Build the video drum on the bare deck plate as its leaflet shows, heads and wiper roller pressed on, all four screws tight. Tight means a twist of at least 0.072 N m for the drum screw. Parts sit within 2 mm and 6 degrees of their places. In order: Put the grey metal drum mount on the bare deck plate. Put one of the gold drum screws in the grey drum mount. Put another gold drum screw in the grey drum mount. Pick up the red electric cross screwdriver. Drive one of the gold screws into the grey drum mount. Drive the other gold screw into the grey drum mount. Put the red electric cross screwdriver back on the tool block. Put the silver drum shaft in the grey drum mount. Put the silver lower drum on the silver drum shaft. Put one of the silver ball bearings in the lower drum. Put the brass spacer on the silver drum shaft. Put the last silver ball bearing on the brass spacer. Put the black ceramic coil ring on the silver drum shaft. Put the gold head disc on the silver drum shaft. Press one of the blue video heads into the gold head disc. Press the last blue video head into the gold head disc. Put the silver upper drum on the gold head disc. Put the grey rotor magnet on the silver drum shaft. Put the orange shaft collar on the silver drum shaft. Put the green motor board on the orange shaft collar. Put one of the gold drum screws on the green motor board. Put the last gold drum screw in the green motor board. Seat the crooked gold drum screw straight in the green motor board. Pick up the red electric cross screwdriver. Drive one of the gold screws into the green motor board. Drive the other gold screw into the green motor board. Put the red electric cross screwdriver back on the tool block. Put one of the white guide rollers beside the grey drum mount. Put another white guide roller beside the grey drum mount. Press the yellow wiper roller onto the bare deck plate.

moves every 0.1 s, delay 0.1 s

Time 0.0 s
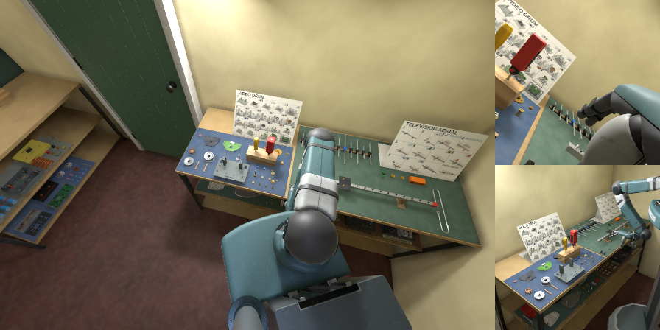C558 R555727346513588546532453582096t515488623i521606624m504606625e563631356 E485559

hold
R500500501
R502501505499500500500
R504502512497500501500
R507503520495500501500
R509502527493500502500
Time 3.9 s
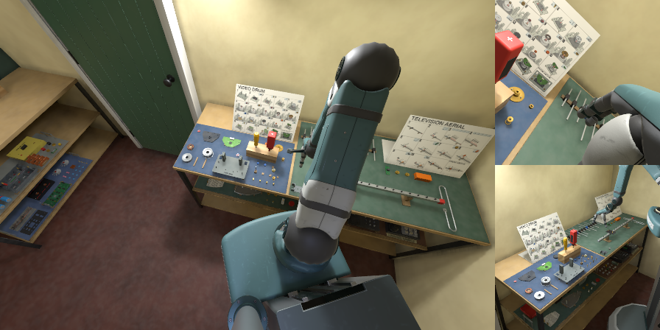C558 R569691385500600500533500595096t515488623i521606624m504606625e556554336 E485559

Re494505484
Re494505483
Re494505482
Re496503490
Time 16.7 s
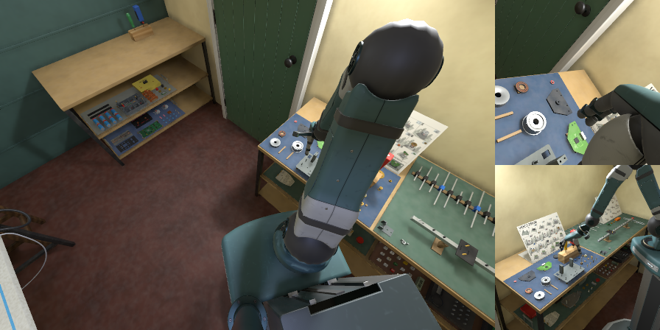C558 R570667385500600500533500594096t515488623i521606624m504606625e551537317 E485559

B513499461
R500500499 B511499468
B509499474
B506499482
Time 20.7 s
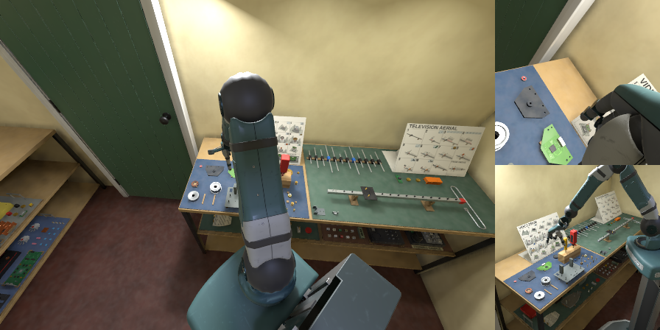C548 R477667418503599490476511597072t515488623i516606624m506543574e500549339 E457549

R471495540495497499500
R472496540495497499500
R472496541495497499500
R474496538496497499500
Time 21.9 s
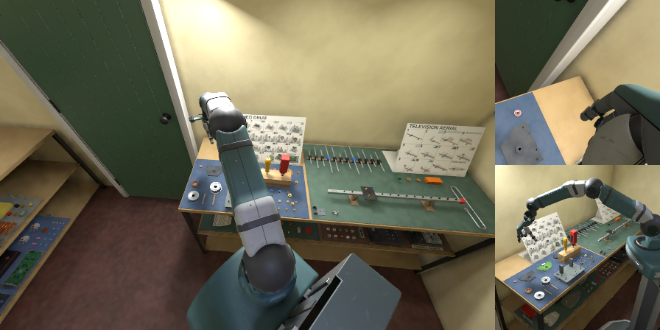C548 R455664451508597475470526592072t515488623i516606624m506543574e489577359 E457549

R500501500
R500504499e500503500
R500509499e500509500
R500514500e500515500
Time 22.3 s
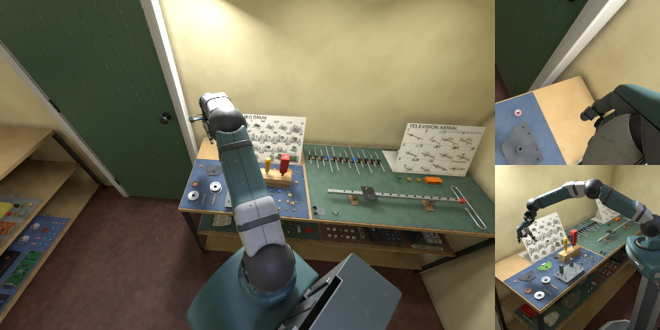C548 R455664450508597475470526592072t515488623i516606624m506543574e489576359 E457549

R500519501e500519500
R500523500e500521501
R500524500e500522501
R500523500e500522500
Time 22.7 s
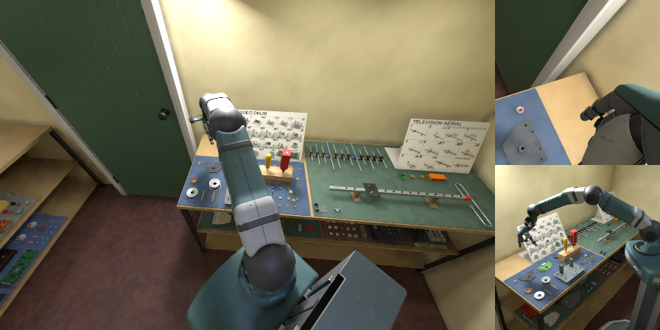C548 R455665450508597475470526592072t515488623i516606624m506543574e489577359 E457549

R500522500e500521500
R500521500e500520500
R500519500e500519500
R500518500e500519500
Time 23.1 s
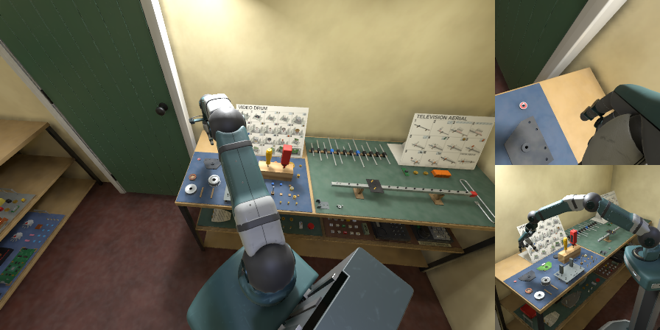C548 R455666450508597475470526592072t515488623i516606624m506543574e489577359 E457549

R500518500e500519499
R500520500e500520500
R500520500e500519500
R500519500e500518500
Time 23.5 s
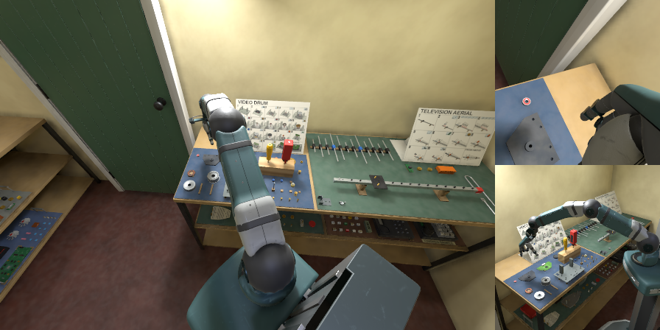C548 R455666450508597475470526592072t515488623i516606624m506543574e489577359 E457549

R500517499e500517499
R500518500e500519499
R500520500e500520500
R501519500e500519500
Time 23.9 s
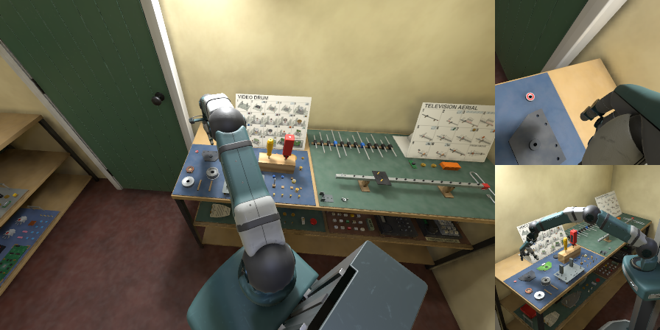C548 R455666450508597475470526592072t515488623i516606624m506543574e489577359 E457549

R501518500e500519500
R500519500e500520500
R500521500e500521500
R500521500e500521500
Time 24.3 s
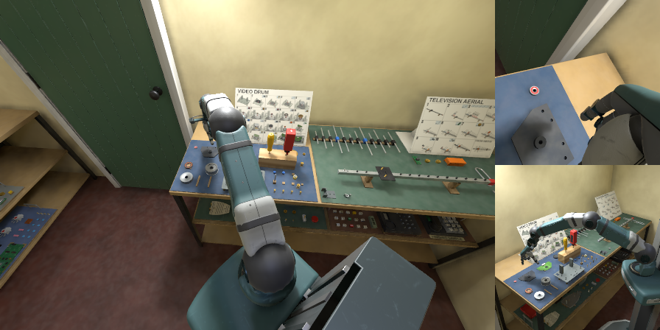C548 R455666450508597475470526592072t515488623i516606624m506543574e489577359 E457549

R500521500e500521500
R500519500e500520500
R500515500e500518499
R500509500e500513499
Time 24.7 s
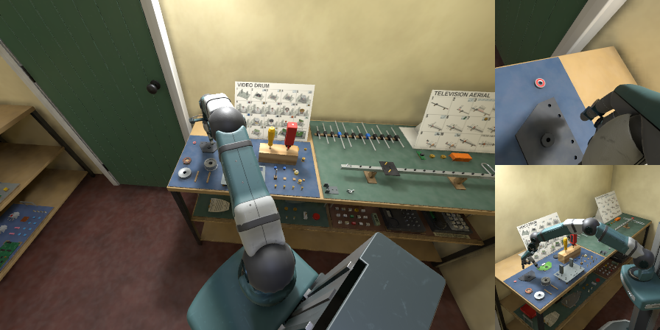C548 R455665450508597475470526592072t515488623i516606624m506543574e489577359 E457549

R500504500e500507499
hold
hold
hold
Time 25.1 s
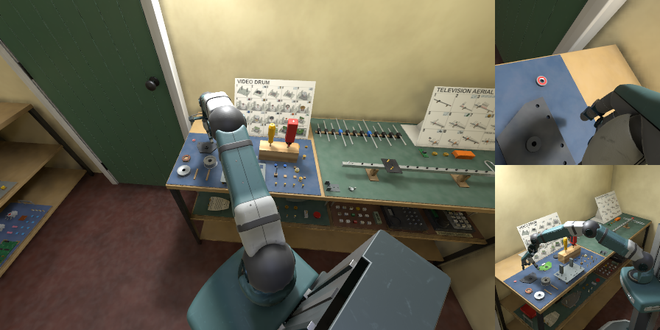C548 R455663450508597475470526592072t515488623i516606624m506543574e489576359 E457549

hold
R497501492500499500500
R494501484500498500500
R491500476500497500500
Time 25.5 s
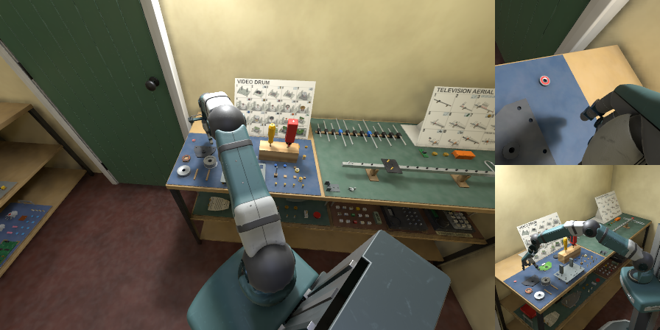C548 R454664447509597476468526591072t515488623i516606624m506543574e489573357 E457549

R490500473500497500500
R491500477500498500500
R494500484500498500500
R497500492
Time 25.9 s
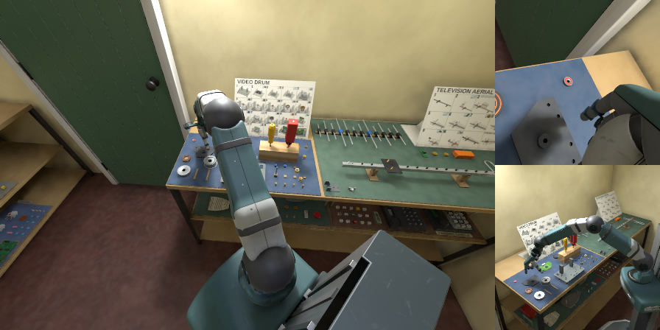C548 R450664438509597476465525590072t515488623i516606624m506543574e488566352 E457549

hold
hold
hold
R497500500502500501500
R494501500504500502500
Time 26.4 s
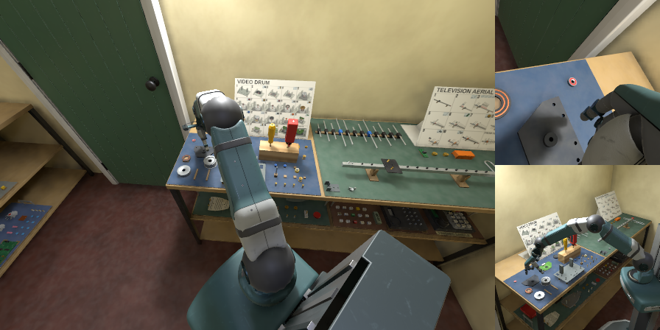C548 R450664437509597477464524590072t515488623i516606624m506543574e488566351 E457549

R491501500507499503500
R489501500509498504500
R487501500511498505500
R485503500512498505500
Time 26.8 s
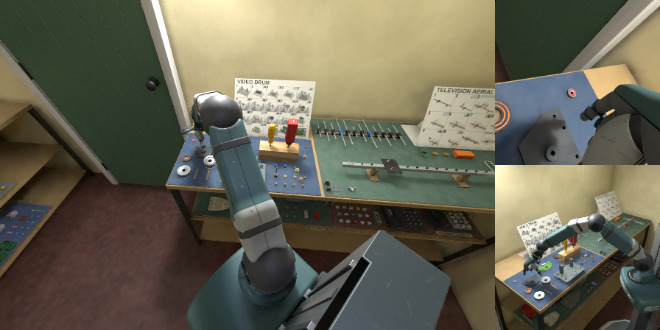C548 R445664438504599490462511592072t515488623i516606624m506543574e487563349 E457549

R485504501513498506500
R485504501513498506500
R485505500512498506500
R486507499512498505500
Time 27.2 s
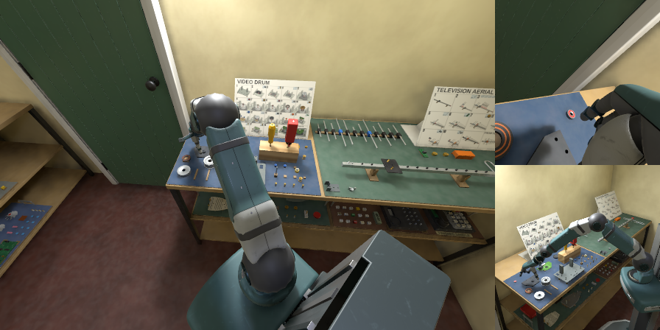C548 R438666439496600509459490591072t515488623i516606624m506543574e485562347 E457549

R488509500511498505500
R489510500509498504500
R491511500506499503500
R495511500504499502500
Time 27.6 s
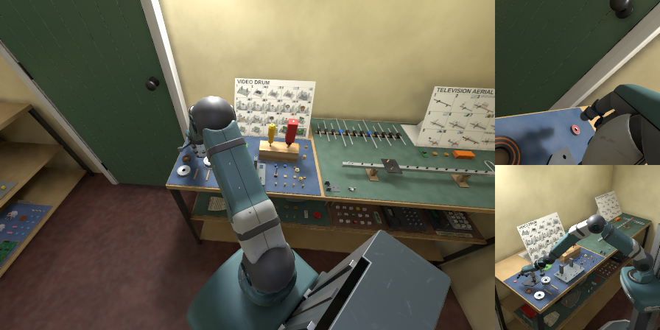C548 R434670440489597521457476587072t515488623i516606624m506543574e483565348 E457549

R498511500
R499509500
R498505505
R497502511500501500500
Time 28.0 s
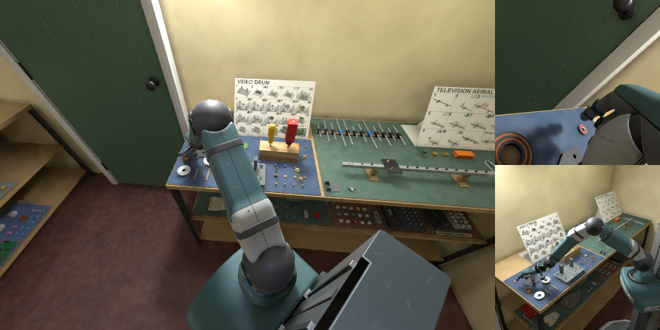C548 R433674441489597523457474587072t515488623i516606624m506543574e482567350 E457549

R495500518
R493500523
R494500527500501500500
R496500528
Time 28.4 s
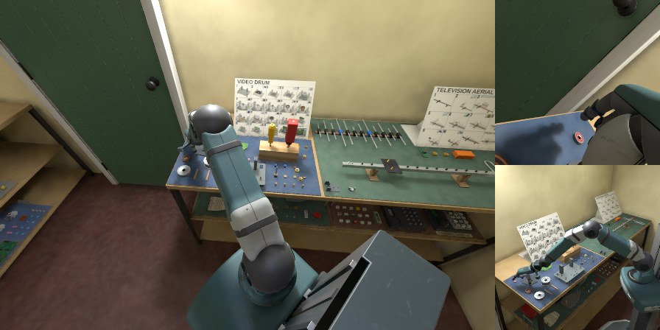C548 R430674450489597523458475587072t516487623i516606624m506543574e481574354 E457549

R500500529501502501500
R503500527501502501500
R503500520500502500500t499501500
R502500512
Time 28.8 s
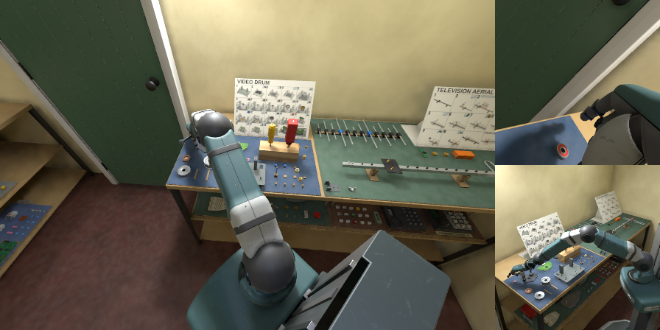C548 R431674461489597523461475589072t516487623i516606624m506543574e481581358 E457549

R501500506t499501500
R501500502
hold
hold
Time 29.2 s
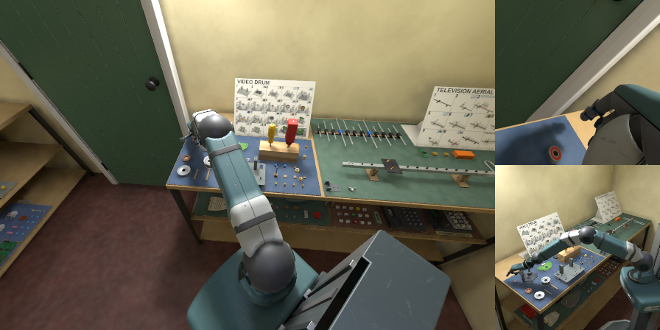C548 R431674462490597523461475589071t515488623i516606624m506543574e481582358 E457549

R499496500
R499493499
R503493497499500500500
R508494495497501499500
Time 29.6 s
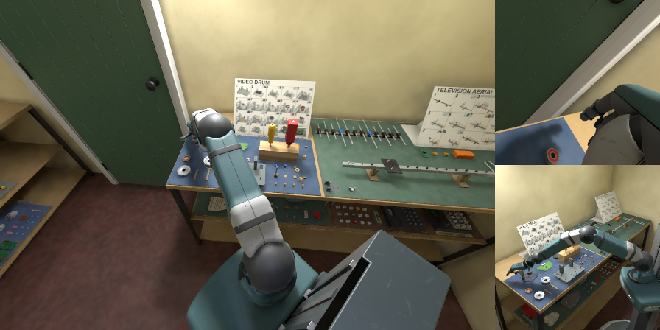C548 R432672462490597523461475589071t515488623i516606624m506543574e482580358 E457549

R515495493495502498500
R521494490494502497500
R524493489492502496500
R526493488491503496500
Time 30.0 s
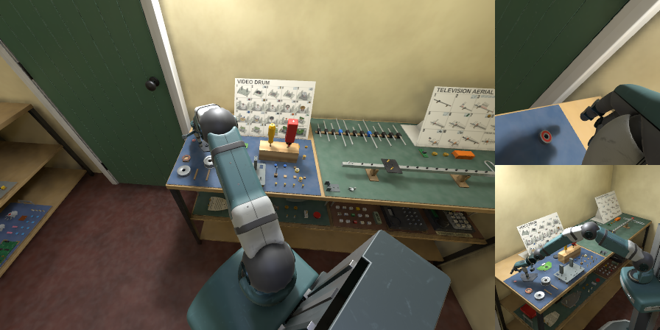C548 R440669457494599514463485592071t515488623i516606624m506543574e485574356 E457549

R527494487490503496500
R528494487490503496500
R528495488490504497500
R528496488490504497500
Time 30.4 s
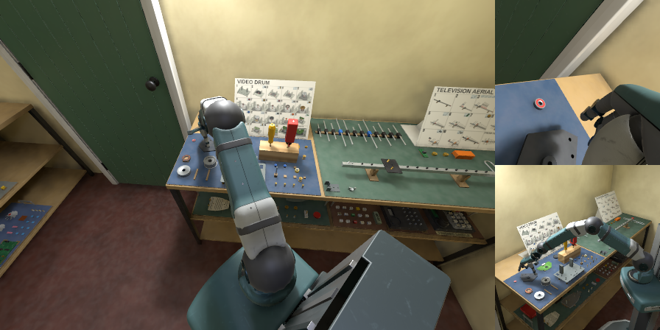C548 R451667451499600500467500595071t515488623i516606624m506543574e489568354 E457549

R528497488490503496500
R528498487490503496500
R528501487490504497500
R528502488491504497500
